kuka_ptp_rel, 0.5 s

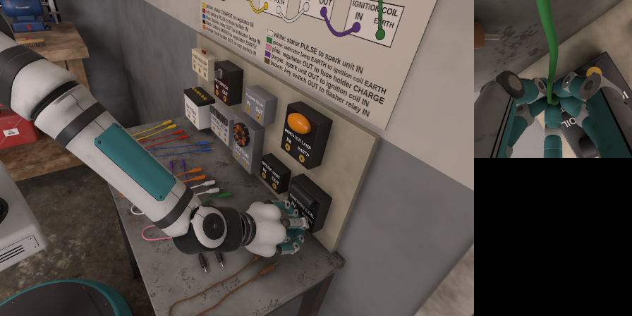R joints 58 30 106 102 38 -129, 553 -497 58, 86 -22 -47, 45 -11 88, 15, tips 0 -15 146, 14 -4 146, 10 13 147, -9 13 147, -13 -4 147. Torso joints 482. Base. Camera 146 -693 553, 59 55 -59, 71 -70 5

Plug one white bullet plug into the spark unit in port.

PTP_REL {A1 0.98, A2 -1.23, A3 1.78, A4 -0.22, A5 0.78, A6 -0.62}
GRIP(34.6)
SET_thumb({thumb_x 0.0, thumb_y -6.5, thumb_z 0.2})
SET_index({index_x 6.0, index_y -1.7, index_z 0.1})
SET_middle({middle_x 3.1, middle_y 5.4, middle_z -0.1})
SET_ring({ring_x -3.8, ring_y 5.6, ring_z 0.6})
SET_little({little_x -8.8, little_y -2.3, little_z -0.6})
